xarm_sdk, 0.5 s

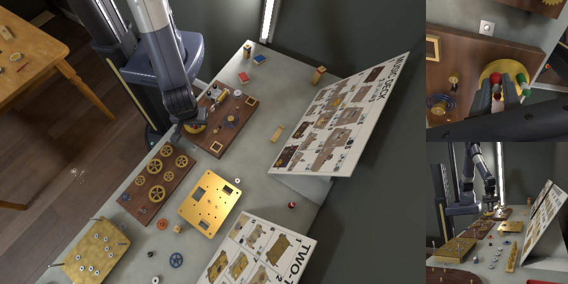R 259 -270 75, -4 23 -97, -98 -18 0, 17. Base. Camera 470 -598 720, -18 39 -90, 96 27 -8
arm.set_servo_cartesian([259.5, -269.7, 74.6, 180.0, 13.3, -79.5])
arm.set_gripper_position(135)
base.move(0.0, 0.0, 0.0)

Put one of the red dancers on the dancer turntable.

arm.set_servo_cartesian([259.3, -269.5, 63.3, 180.0, 13.3, -79.5])
arm.set_gripper_position(73)
base.move(0.1, 0.0, 0.0)
